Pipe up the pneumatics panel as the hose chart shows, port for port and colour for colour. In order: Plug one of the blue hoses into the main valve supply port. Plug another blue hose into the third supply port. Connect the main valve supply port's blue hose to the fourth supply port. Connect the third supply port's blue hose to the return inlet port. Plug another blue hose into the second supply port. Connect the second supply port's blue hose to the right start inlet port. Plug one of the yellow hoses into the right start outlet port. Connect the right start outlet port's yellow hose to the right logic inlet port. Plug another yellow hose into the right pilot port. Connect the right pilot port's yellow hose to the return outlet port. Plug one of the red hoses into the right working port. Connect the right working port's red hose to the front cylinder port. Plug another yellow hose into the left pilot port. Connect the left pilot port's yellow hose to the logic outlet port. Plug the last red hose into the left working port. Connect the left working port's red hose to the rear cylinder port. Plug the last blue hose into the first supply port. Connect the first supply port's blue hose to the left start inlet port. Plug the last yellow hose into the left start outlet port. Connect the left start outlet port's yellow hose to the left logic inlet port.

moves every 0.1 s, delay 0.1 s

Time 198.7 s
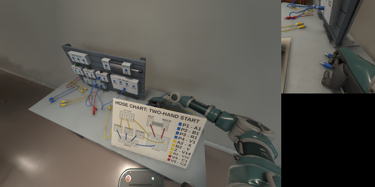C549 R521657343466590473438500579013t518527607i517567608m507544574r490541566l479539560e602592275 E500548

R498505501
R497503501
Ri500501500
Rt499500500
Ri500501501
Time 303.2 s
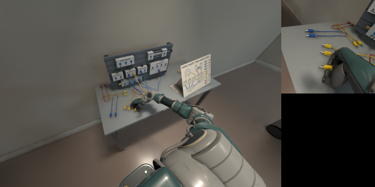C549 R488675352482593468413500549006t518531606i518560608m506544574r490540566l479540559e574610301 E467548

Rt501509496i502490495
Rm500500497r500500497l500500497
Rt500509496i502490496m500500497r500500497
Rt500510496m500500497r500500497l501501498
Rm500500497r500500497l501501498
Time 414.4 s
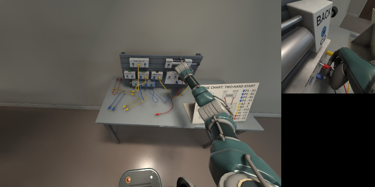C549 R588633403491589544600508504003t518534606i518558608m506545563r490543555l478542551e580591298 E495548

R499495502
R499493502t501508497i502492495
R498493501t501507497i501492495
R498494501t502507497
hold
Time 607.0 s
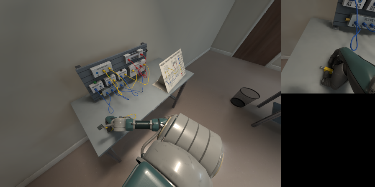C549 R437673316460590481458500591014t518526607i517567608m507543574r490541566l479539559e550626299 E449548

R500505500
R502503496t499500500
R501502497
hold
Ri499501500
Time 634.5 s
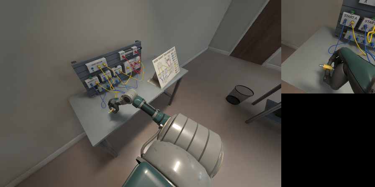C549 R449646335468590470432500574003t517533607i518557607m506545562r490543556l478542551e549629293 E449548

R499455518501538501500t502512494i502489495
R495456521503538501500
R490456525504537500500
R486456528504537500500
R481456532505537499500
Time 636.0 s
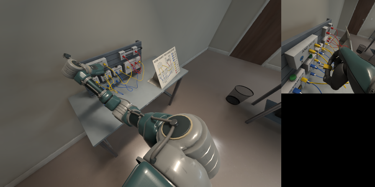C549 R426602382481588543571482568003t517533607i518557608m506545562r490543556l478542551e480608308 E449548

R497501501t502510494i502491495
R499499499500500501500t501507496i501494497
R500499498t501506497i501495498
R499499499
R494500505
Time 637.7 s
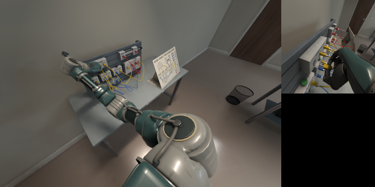C549 R418603390481588543571482568003t517533607i519557608m506545562r490543556l478542551e474600310 E449548

hold
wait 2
R495499503497506497500
R491499506495510495500
R492498505496507496500
R497499502t501508496i501493497
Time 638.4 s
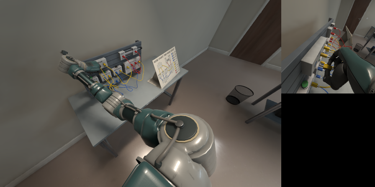C549 R416603391487590541576482563003t517533607i519557608m506545562r490543556l478542551e469593311 E449548

R500498501t501507496i501494497
R499499500t501506497
hold
R498499499
R498498500
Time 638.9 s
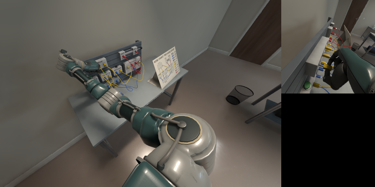C549 R415603393489591540577482562003t517533607i519557608m506545562r490543556l478542551e467588311 E449548

R499498500
hold
R500499499
hold
hold
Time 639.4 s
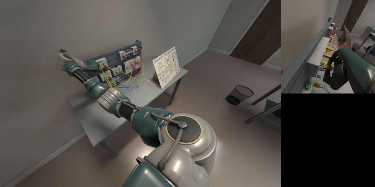C549 R415603394489591540576482562003t517533607i519557608m506545562r490543556l478542551e466587311 E449548

R499499499t501508496i501493497m500500501
R499499500t502512493i502489494l500500501
R498499501t503516491i503486492
R497500502t503518490i503484491
R496499502t504519489i504483489
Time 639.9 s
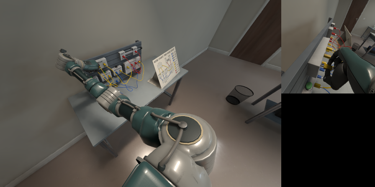C549 R414603394489591540577482562002t516534606i518557608m506545563r490543556l478542551e465586312 E449548

R496498501l500500499
hold
Rt504518490m500500499
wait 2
Rt502509495i502491495
R500499497t501500500i500499500m500500501
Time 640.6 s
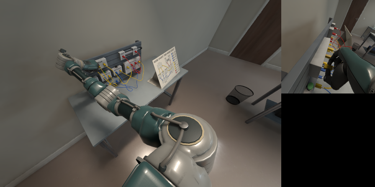C549 R413603395489591540577482562002t516534606i518557608m506545562r490543556l478542551e465585312 E449548

R501499496t500499500i500501500
R503499495501499500500t500498500i500501500
R509499491502496501500t500497500i500501499
R514500487503492502500t500497500i500502499
R512500490502494502500t499497499i499503499
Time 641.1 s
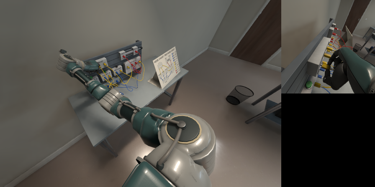C549 R417603392485590542573482566007t516531607i518560607m506545563r490543556l478542551e470595310 E449548

Rt500499499i499504500m500499502r500499502l500499501
Rt501501500m500499505r500497503l501499504
R499500498m500498507r500498506l501497504
Rt501502500i500497500m500500509r500499508l501498508
Rt501505500i501495500
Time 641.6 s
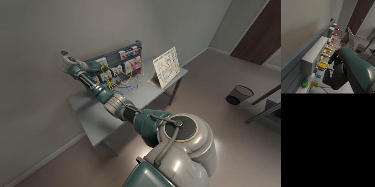C549 R417603391484589542572482567007t517531606i518563608m506543571r490540562l478539556e472597310 E449548

Rr500500504
Ri501495500
Ri500495500
R500499499t500496500i500495500
Rt500496500i500495500
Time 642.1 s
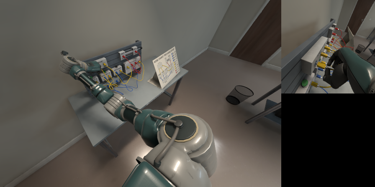C549 R417603391484589542572482567000t517534606i519555608m507544574r490540566l478539560e472597310 E449548

R499498498t500499500i500499500
R498498498t501506498i501497498m500500499r500500499l501500499
R497498499t500502500i500498500m499500500r500499500
R496498501t500504500r500500501
R494498503t500502499i500498499r500500501
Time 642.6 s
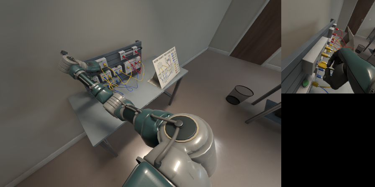C549 R416603391484590542572482567000t517535606i519552608m506544574r490540566l479539559e470596311 E449548

R491498505t501510495i502492494m500500498r500501498l500501498
R490499506t502516490i503485489m501500497r500500497l500500497
R490499506t503517489i504483488r500500497
R493499503t503518489m500500497r500500497l501500498
R492498503i504482488m500500497r500500497l501501498
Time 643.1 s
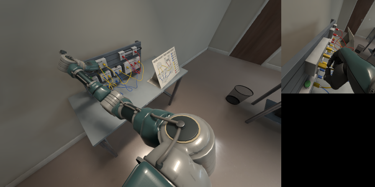C549 R414602393484590542572482567000t517537606i519554607m507544571r490540563l479539556e467592312 E449548

Rm500500497r500500497l501501498
Rm500500497r500500497l500500498
hold
Rm500500497r500501497l500500498
R493499503
R497501501m500500497l500501498
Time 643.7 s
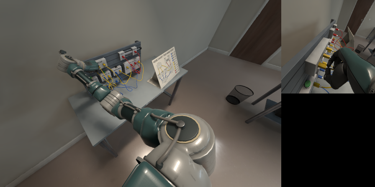C549 R414602393484590542572482567000t517537606i519554608m507544565r490541558l479540552e467592312 E449548

R502502499m500501498r500501498
R504502498500499500500
R504502496
Rm500500499r499502499l500501500
hold
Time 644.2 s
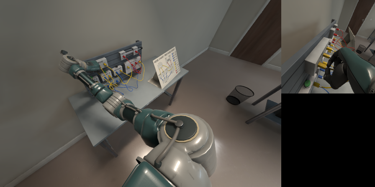C549 R416603392483589542572482567000t518537606i519553608m507545563r490542556l479541551e471595310 E449548

hold
R497499499
R493498501
R491497503
R490498504
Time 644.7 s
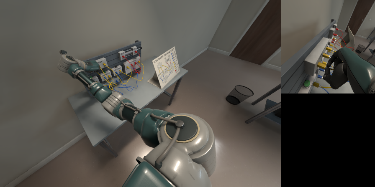C549 R414602393484589542572482567000t517537606i519553608m507545562r490543556l478542551e468593311 E449548

hold
hold
hold
R498502501
R503503499
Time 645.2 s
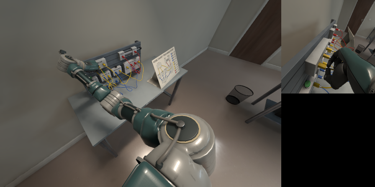C549 R414602393483589542572482567000t517537606i519553608m507545562r490543556l478542551e468593312 E449548

R504503498
R503502497
hold
R501501496
hold
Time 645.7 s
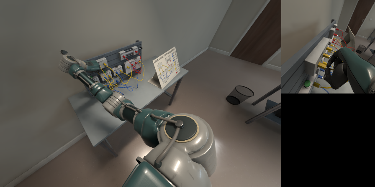C549 R416602392483589542572482567000t517537606i519553608m507545562r490543556l478542551e470595310 E449548

R501501497
Rt501514492i503486491
Rt500505497i501495497
Rt500499500i500501500
Rt500498500
Rt500497500i500503500
Rt500497500i500503500
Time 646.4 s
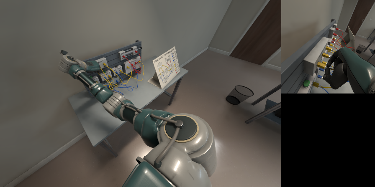C549 R416603392483589542572482567000t518536606i519553608m507545562r490543556l478542551e471596310 E449548

Rt500494501i499508500m500499502r500499502l500499502
Rt499491500i498512500m500499506r500498504
Rt499494500m500500507r501497505l501498505
Ri499505500m500500506r500499506l501499503
Rm500500506r500500504
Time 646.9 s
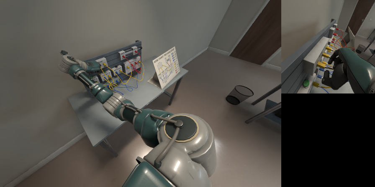C549 R416603392483589542572482567013t517527606i517566608m507544569r490541560l478540555e471596310 E449548

Rr500501503l500500502
R501498498r500500502
R503492496r500500502
R506486493l500500502
R508480490r500499501
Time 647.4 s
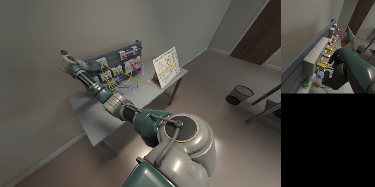C549 R417601391483589542572482567013t517527606i517567608m507544574r490541565l478539557e471596310 E449548

R509478489e503499504
R506484492m499500501l501500501
hold
hold
R500499498
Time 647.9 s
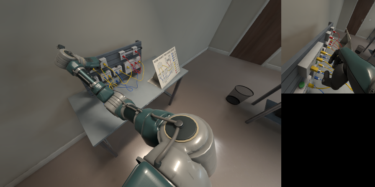C549 R420594388483589542572482567013t517527606i517567608m506544574r490540566l479539559e472596311 E449548

R502498496t500497500i500503500
R509498489t499492500i499508499
R518497480
R525496472500500501500i499505500
R529495468
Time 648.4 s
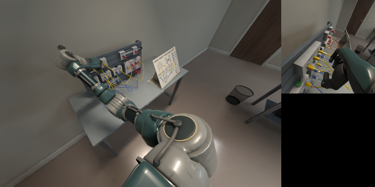C549 R425593383483589542572482567024t516520606i516574607m506544574r490540566l479539559e476602310 E449548

R529495468499500501500
R527496470499500501500e506521484
R525496474498500503500e498519476
R523497479497500505500e494515475
R517498489496500508500e495508484
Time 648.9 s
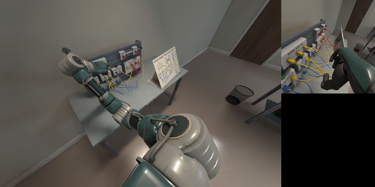C549 R439591368478589540572487568025t516519606i516575608m506544574r490540566l479539559e479613301 E449548

R511500498495500510500
R505500502496500507500
R502499500
hold
hold
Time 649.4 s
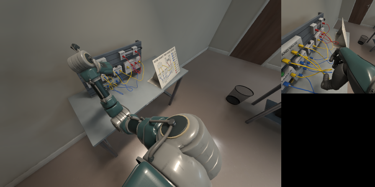C549 R443591367469589534573499569025t516519606i516575608m506544574r490540566l479539559e478614299 E449548

hold
hold
hold
hold
hold
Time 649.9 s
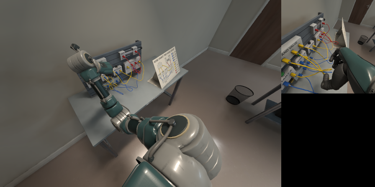C549 R442591367469589534573499569025t516519606i516575608m506544574r490540566l479539559e478614299 E449548

hold
hold
hold
hold
hold
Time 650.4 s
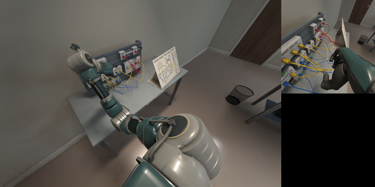C549 R442591367469589534573499569025t516519606i516575608m506544574r490540566l479539559e478614299 E449548

done
